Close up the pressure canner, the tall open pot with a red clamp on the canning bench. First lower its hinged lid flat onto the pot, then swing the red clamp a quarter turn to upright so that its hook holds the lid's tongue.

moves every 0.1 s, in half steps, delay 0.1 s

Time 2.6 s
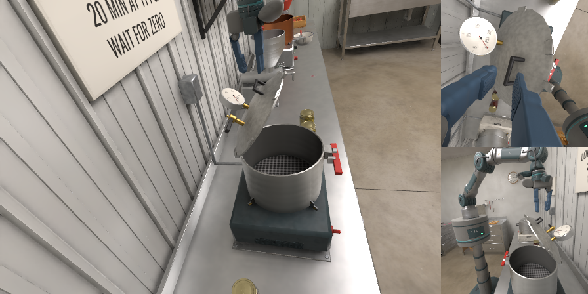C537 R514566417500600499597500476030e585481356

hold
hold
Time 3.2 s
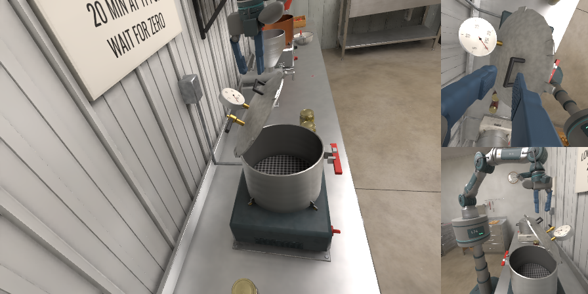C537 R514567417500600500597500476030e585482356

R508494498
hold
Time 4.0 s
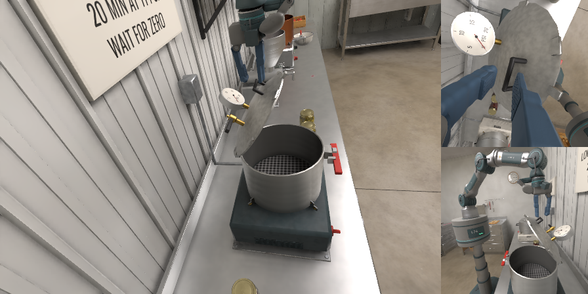C537 R514574416500600500597500476030e585483356

R502534498500500500489
R502520500
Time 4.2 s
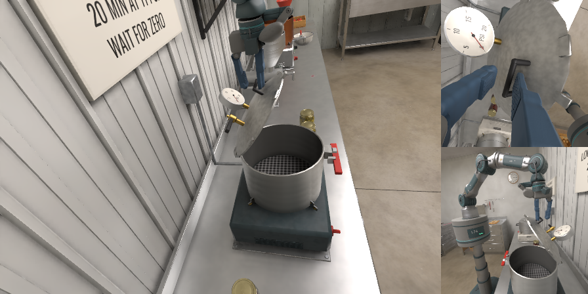C537 R513578416500600500597500476030e583485357

R502506500
hold
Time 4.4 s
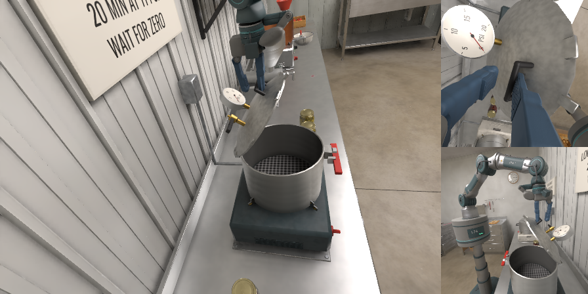C537 R513580416500600500597500476021e583486357

hold
hold
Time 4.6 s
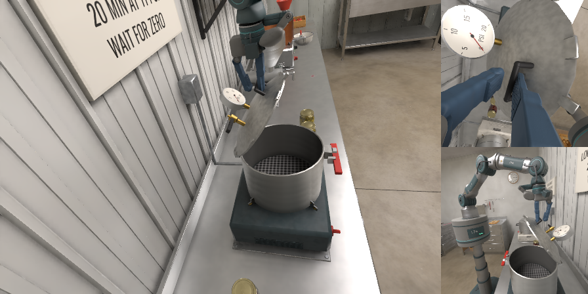C537 R513580416500600500597500476019e583486357

R502498498502500500481
R500498498
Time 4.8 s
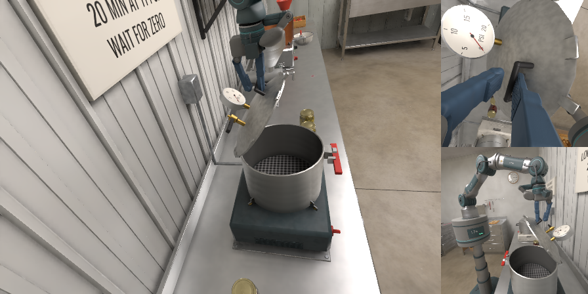C537 R513580416500600500597500476014e583486357

hold
hold
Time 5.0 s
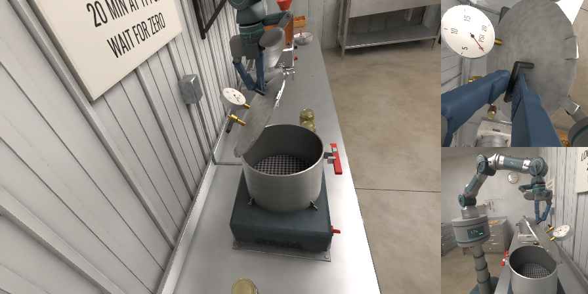C537 R513580416500600500597500476009e583486357

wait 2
R520506494
R540518489
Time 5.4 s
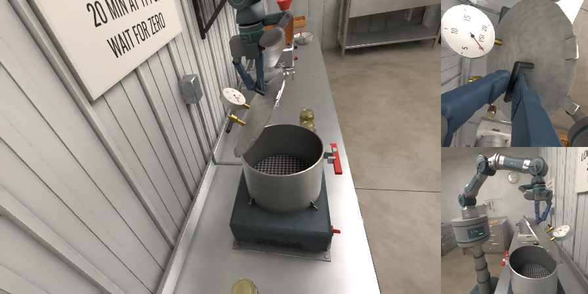C537 R513580416500600500597500476009e583486357

R564534483
R576544479
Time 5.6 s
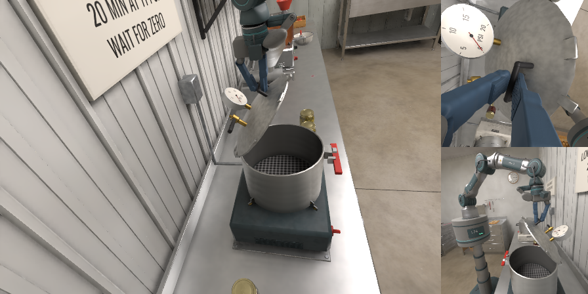C537 R517582415499600501597501477009e585483356

R580556479
R580564479496502498500
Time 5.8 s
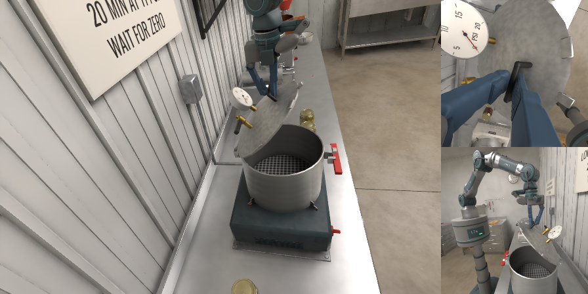C537 R524586414499600502597501477009e588478356

R574570479
R568576481
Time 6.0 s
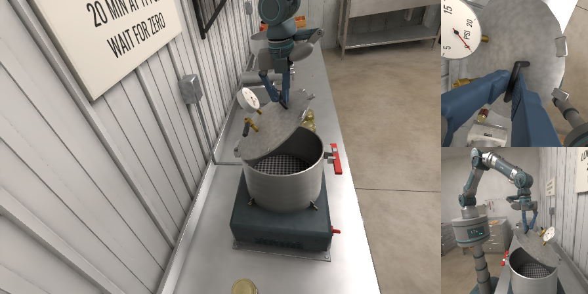C537 R532593412499600501597502477009e591476356

R556576483
R546574483
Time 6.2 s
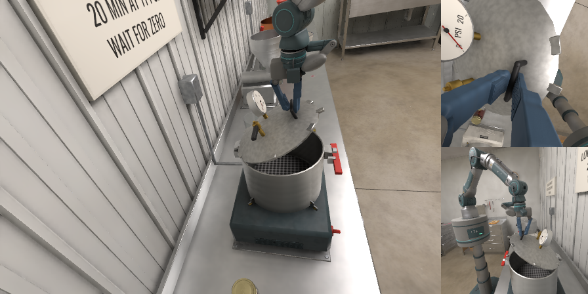C537 R538601410499600501597501477009e592476357

R536566485
R530560487
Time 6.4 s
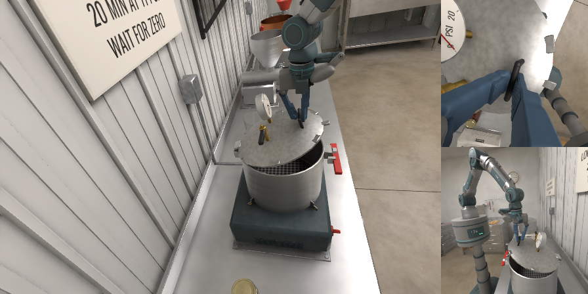C537 R543609409499600501597501477009e592478359

R522546490
R516536490
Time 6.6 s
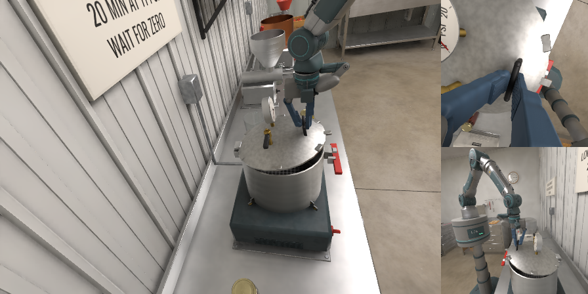C537 R546615408499600501597501477009e591480361

R512522492
R508514492
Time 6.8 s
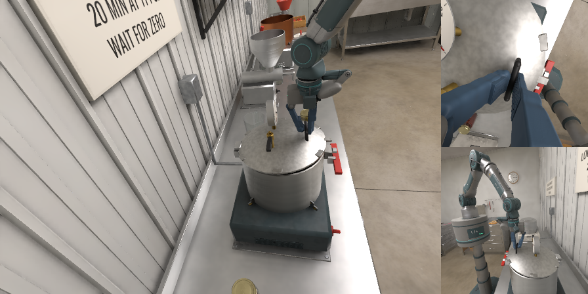C537 R547620408499600501597501477009e591482362

R506508492
R506506492
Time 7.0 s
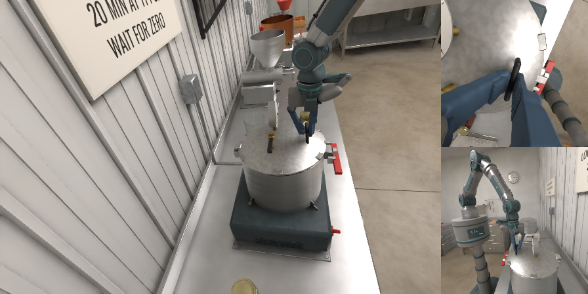C537 R548622408499600501597501476009e591483363

R506504492
R506504492
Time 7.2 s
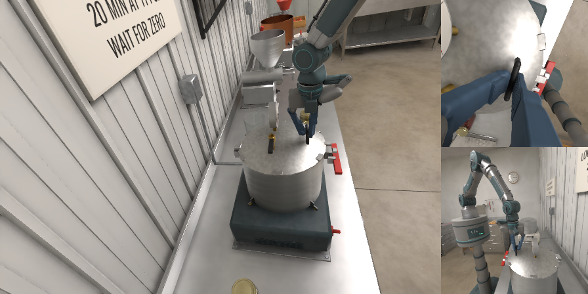C537 R548622408499600501597501477009e590484363

R506504492
R506504492
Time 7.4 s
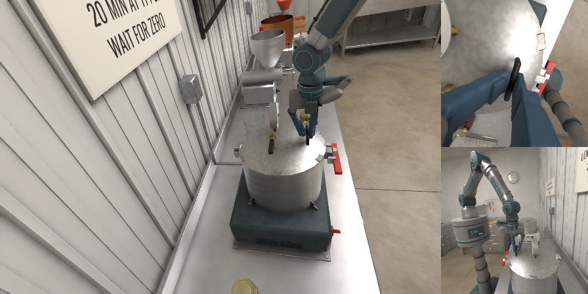C537 R548623408499600501597501477009e590484363

R506508492
R508510492
hold
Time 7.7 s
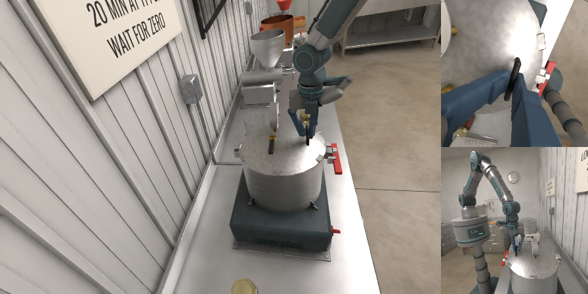C537 R548623408499600501597501476009e590484363

hold
R510506492498502498518
R510500492
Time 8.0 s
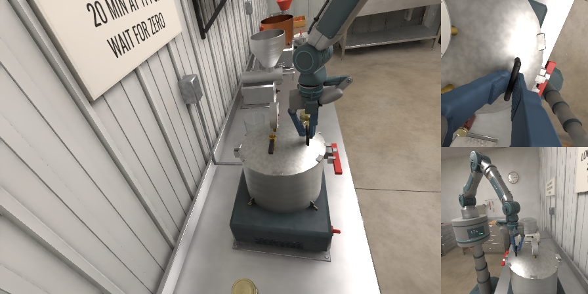C537 R548623408499600501597501476009e590484364

hold
R512496490498502498521
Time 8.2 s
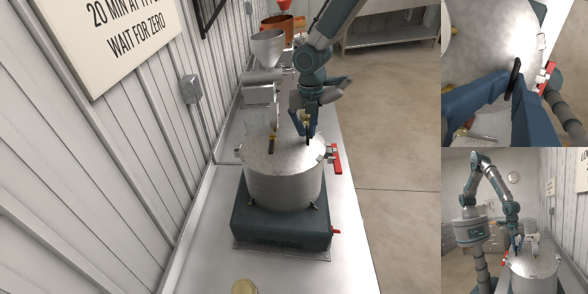C537 R549623407499600500597501476014e590484363

R504474492
R504456486500500500503
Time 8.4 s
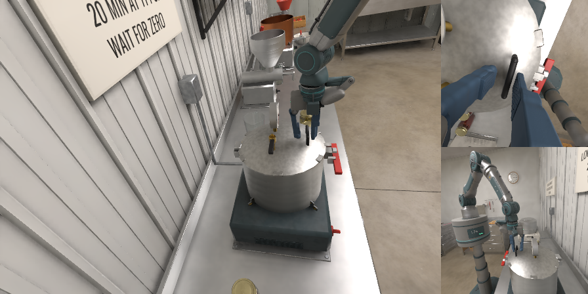C537 R549623407500600500597500476030e590484363

R517452466
R537460445
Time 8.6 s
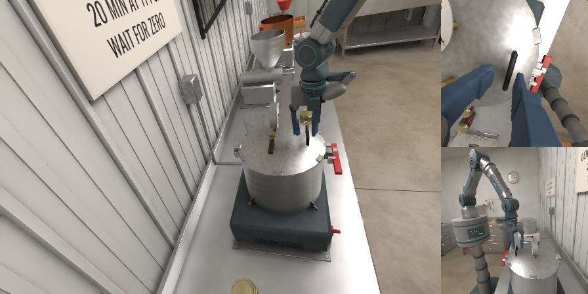C537 R550618405500600500597500476033e591481362

R551476433
R555490431
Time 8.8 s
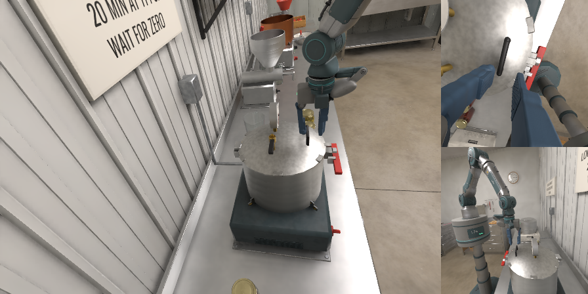C537 R554615399499600501597501476033e594475358

R557506431
R553518433
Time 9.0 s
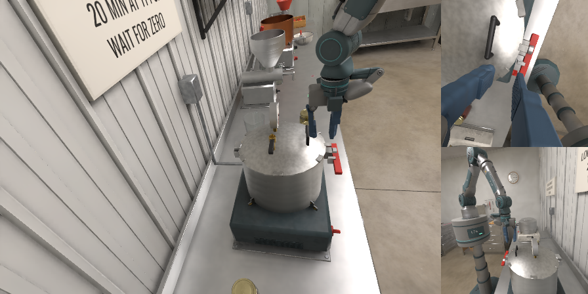C537 R559615391499600501597501476033e596471355

R545540445
R531562459
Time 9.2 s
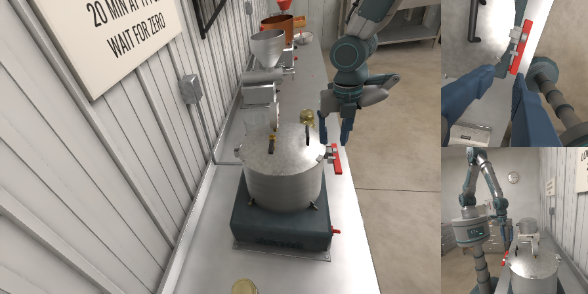C537 R564617385499600501597501476033e596468353

R518578478
R508578490
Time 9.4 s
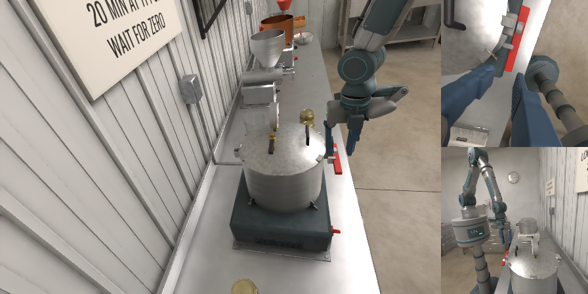C537 R567625381500600500597500476033e594471355

R504564498
R504550498
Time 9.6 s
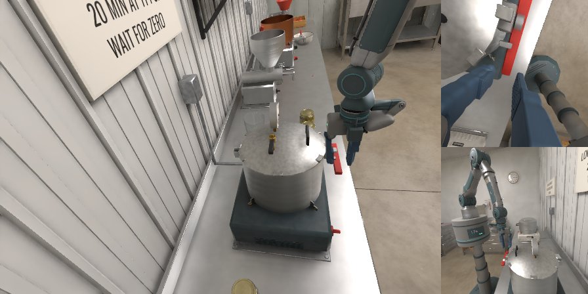C537 R567633381500600500597500476033e591477358

R502538500
R502534500
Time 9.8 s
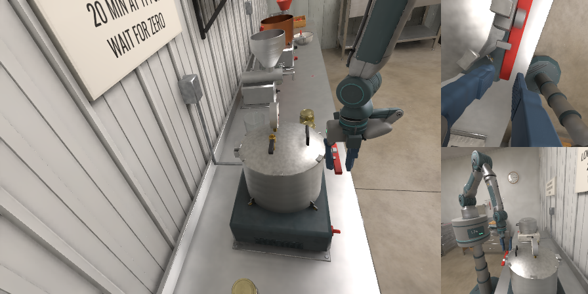C537 R567638381500600500597500476033e589482360

R502530500
R500526500500500500481
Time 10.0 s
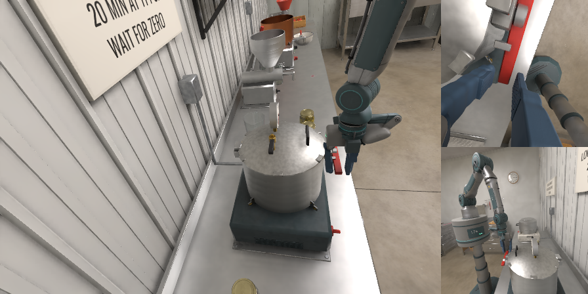C537 R567642381500600500597500476033e587485361

R494516500
R492506500
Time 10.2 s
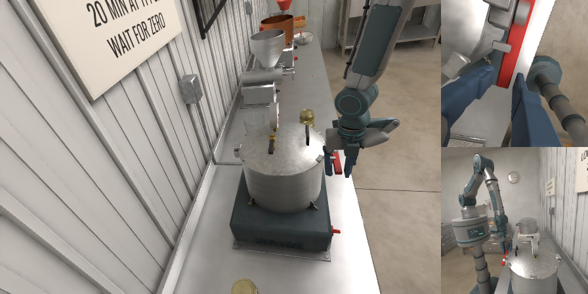C537 R567644381500600500597500476033e586488362

R494498500
hold
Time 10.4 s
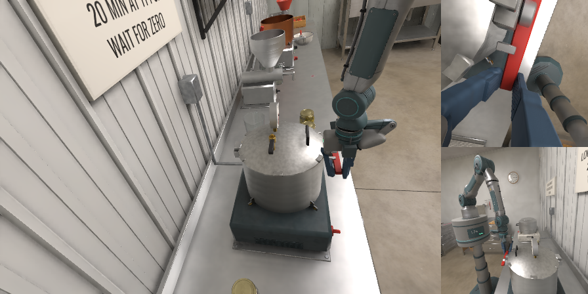C537 R565645381500600500597500476020e585489362

hold
hold
R504496498500500500494
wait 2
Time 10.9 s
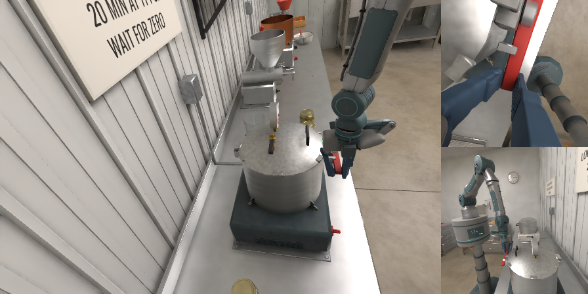C537 R565645381500600500597500476020e585489362

R506480500
R506460502
R508442510
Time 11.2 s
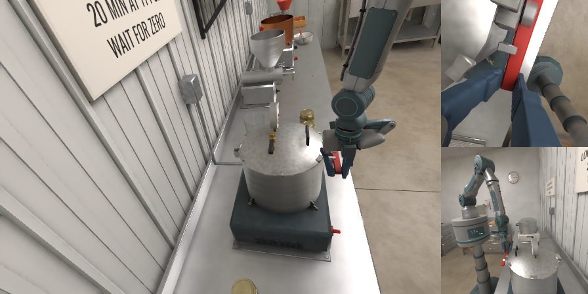C537 R565644381500600500597500476020e586488362

R510436520
R513436530502502500504
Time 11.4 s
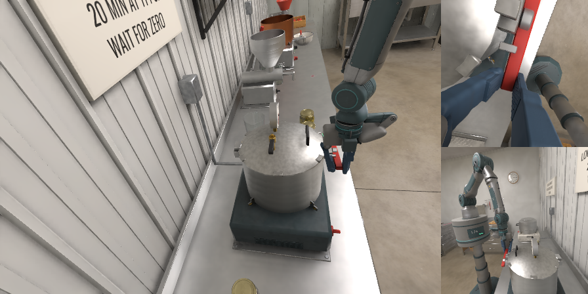C537 R566639382500600500597500477020e588484361

R515440540
R517448548502500500500
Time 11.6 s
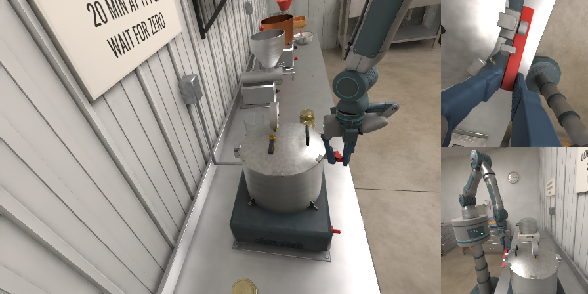C537 R566633385500600499597500476020e591480360

R517456554
R519470556
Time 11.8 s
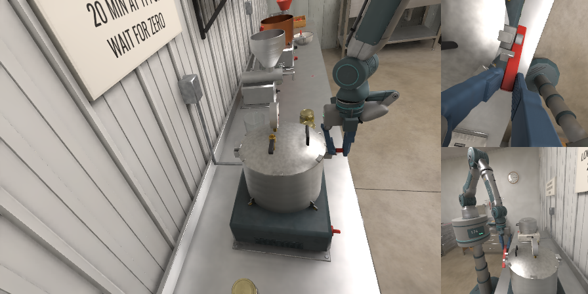C537 R567628390500600500597500476020e595476361

R519480554
R517490544
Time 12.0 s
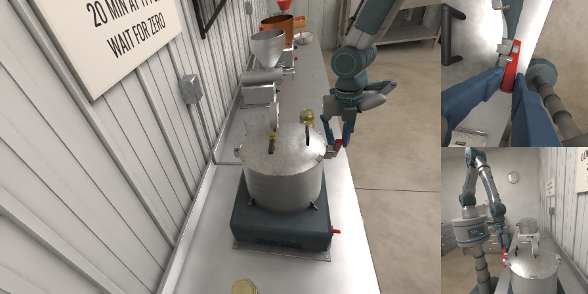C537 R569624395500600499597500477020e598475362

R515496534
R512502526
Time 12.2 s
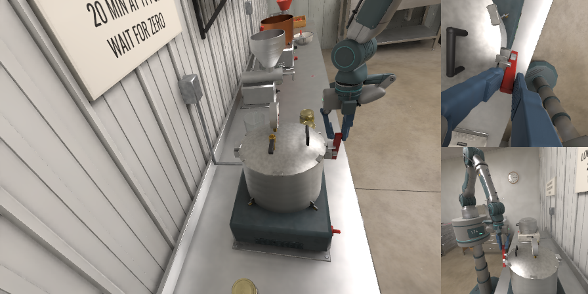C537 R570623400499600500597501476020e600475364

R510504522
R510506520
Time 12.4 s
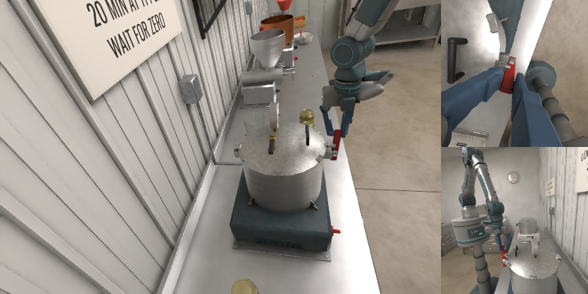C537 R570622402499600500597501476020e601475365

R510506518
hold
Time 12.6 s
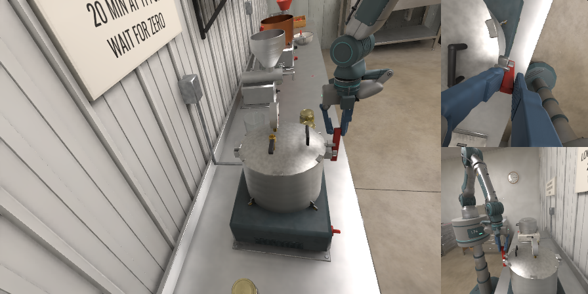C537 R571622404500600499597500476020e601476366

R508506504
hold
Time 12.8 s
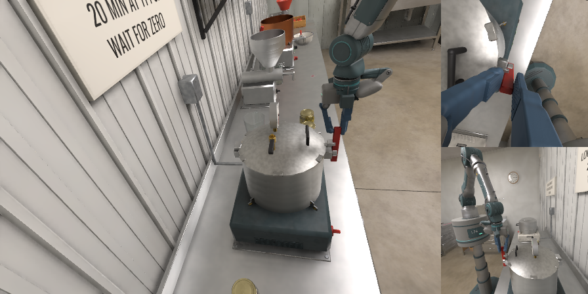C537 R571622405499600500597500477020e601476366

hold
R508502500500502500515
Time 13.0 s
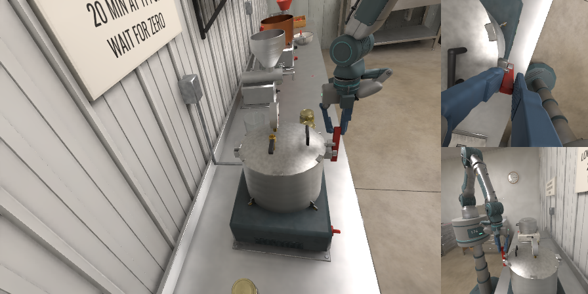C537 R571622405499600500597500476020e601476366

R510500496500502500514
hold
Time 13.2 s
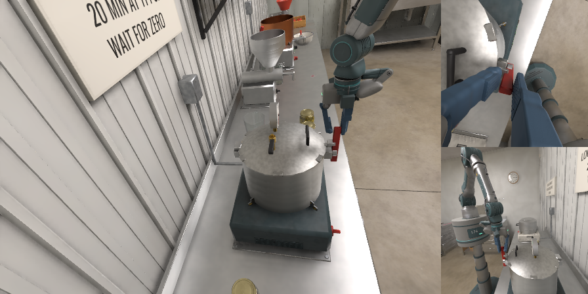C537 R572623406499600500597501476031e602476366

R504492494
R502478496
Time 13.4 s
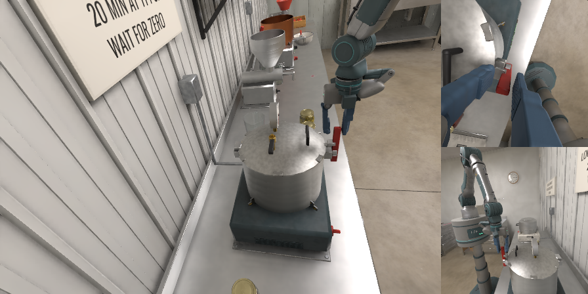C537 R572623405499600500597500476034e602476366

R502462498
R504444498
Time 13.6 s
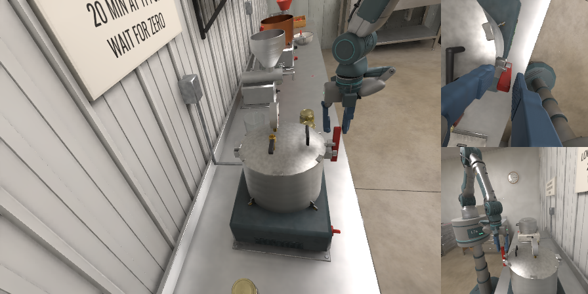C537 R572620405499600500597501476034e602475365

R508430498500500500530
R516424496
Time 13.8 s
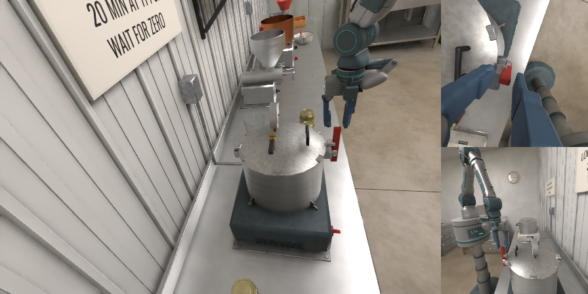C537 R573614405499600500597501476034e604471363

R524424494500500498540
R530430491500500498540
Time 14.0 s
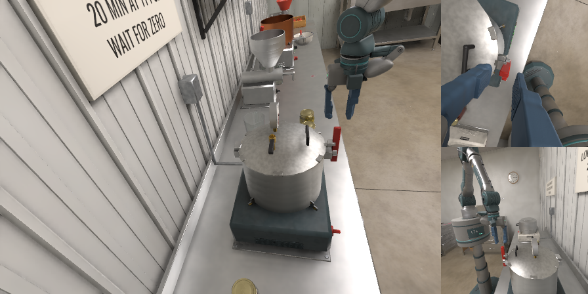C537 R574606405499600500597501476048e607466360

R532438491500500500530
R528452493
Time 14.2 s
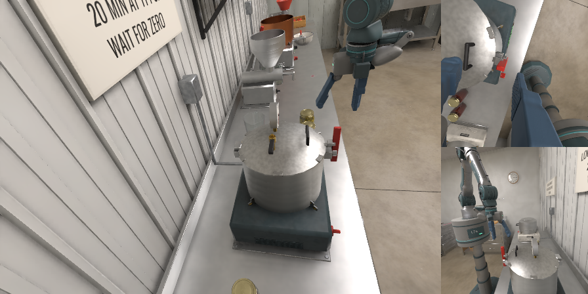C537 R577599404500600501597500476083e611461356

R520466494
R510482496
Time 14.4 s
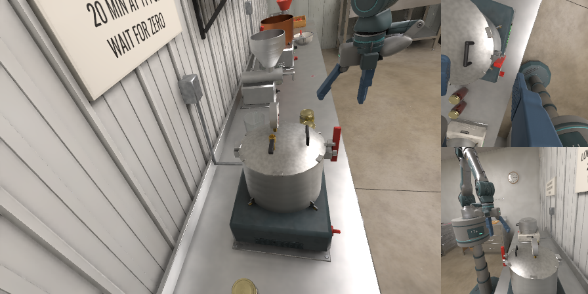C537 R580595403499600501597501476090e614457353

hold
hold
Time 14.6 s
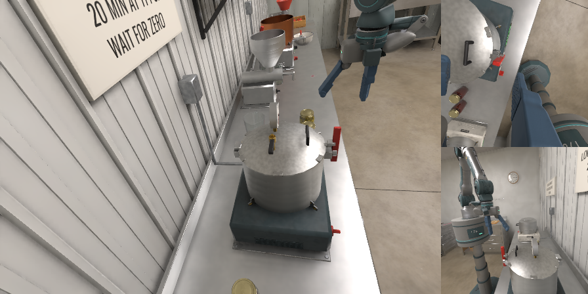C537 R581594403499600500597501476090e615456352

R502498498
hold
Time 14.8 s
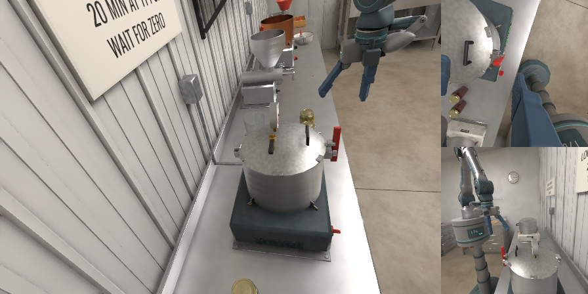C537 R581594403500600500597500476090e615456352

hold
hold
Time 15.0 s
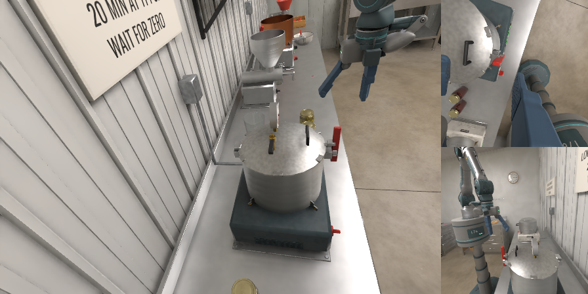C537 R581594403500600500597500476090e615456352

hold
hold
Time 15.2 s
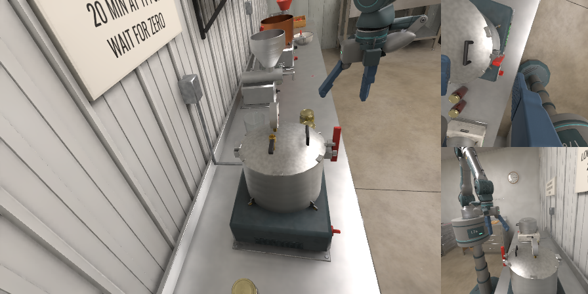C537 R581594403500600500597500476090e615456352

hold
hold
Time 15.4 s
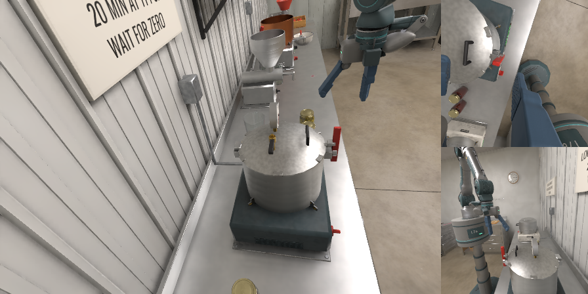C537 R581594403500600500597500476090e615456352

done
